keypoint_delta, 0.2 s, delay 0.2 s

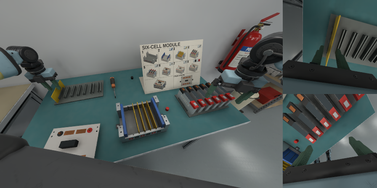R 355 314 264, 0 100 -1, 96 0 -27, 110. L -532 402 414, -1 100 -1, 97 1 25, 36. Base. Head 9 48. Camera 477, 0 74 67, 100 0 0

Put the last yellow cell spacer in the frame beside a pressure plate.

R500500500 L500517500465500491535501509 B500500500
